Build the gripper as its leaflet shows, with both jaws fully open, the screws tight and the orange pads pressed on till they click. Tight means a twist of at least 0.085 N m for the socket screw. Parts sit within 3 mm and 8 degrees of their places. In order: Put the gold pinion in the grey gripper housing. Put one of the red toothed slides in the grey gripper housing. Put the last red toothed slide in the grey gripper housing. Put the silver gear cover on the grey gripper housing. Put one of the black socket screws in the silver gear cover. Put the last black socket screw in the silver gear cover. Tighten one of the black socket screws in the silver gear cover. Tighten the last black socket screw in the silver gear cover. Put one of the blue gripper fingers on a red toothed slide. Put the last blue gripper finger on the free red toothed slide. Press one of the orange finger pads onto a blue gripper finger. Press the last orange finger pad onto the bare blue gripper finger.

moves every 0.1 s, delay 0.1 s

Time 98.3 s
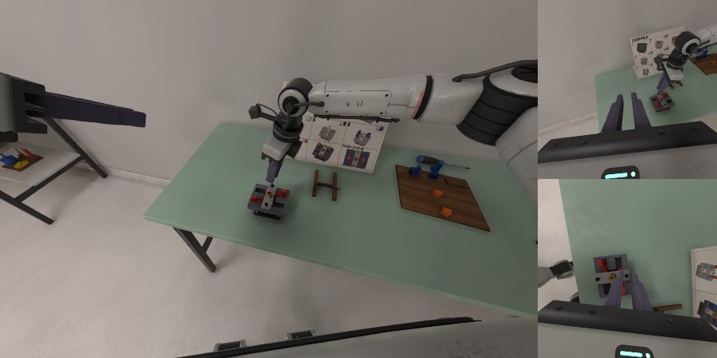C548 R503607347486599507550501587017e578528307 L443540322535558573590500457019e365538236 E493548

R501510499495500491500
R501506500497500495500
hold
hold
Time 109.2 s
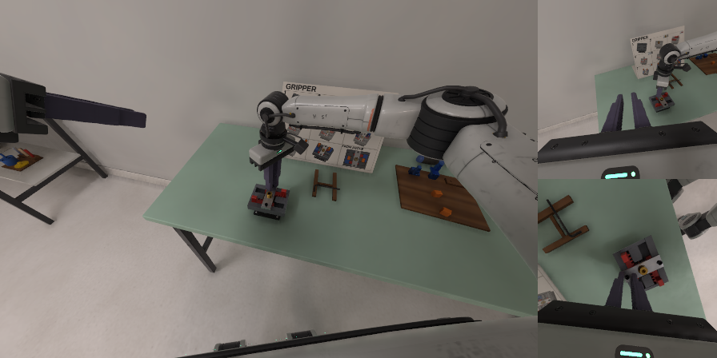C548 R503616346500600499425499434014e567536309 L443541322535558573590500457019e365539236 E493548

R500500500
R500500500500512500500
R500500500500533500497
R500500500500547500504
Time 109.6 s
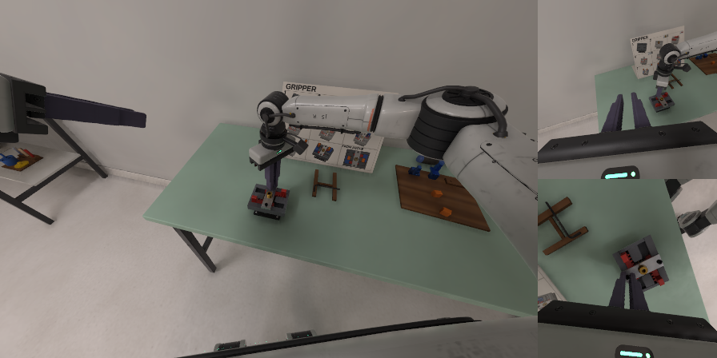C548 R503616346500600499420499440009e567536309 L443541322535558573590500457019e365539236 E493548

R500500500500551500500
R500500500500552500500e499495500
R499500500500552500500
R499500500500552500500
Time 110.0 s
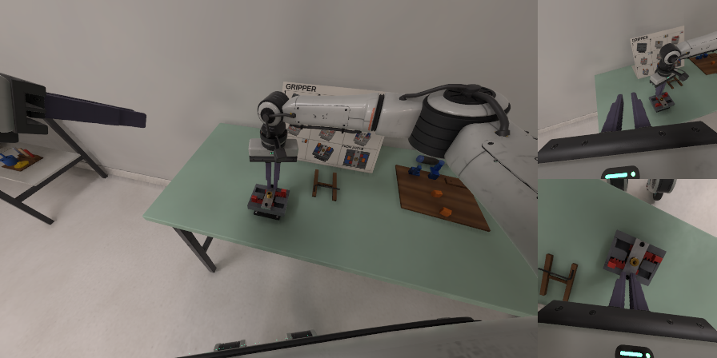C548 R503616346500600500401500511009e567535309 L443541322535558573590500457019e365539236 E493548

R499500500500552500500
R499500500500552500500
R499500500500552501500
R499500500501552501500
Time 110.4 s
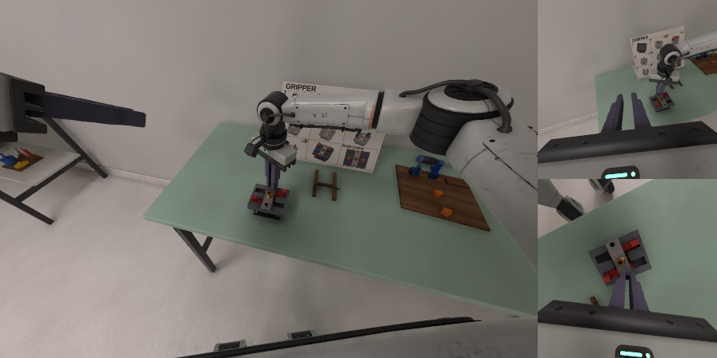C548 R503616346500600500438500579009e566534309 L443540322535558573590500457019e365538236 E493548

R498500500501552500500e497493500
R498500501500553500500
R498500501500553501500
R499500501501552501500
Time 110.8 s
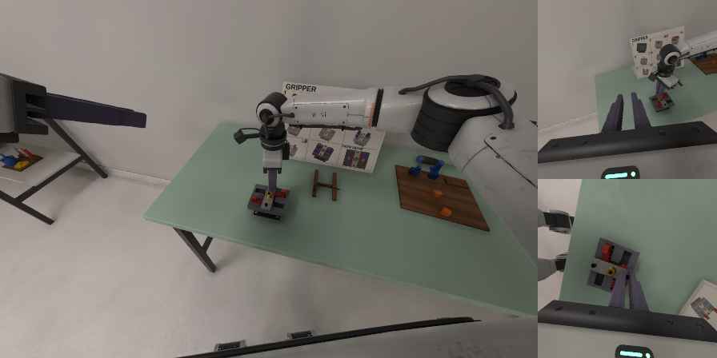C548 R503616346501600500514500599009e566532309 L443541322535558573590500457019e365539236 E493548

R499500501501552501500
R499500501500552500500
R499500502500552500500
R499500502501552500500
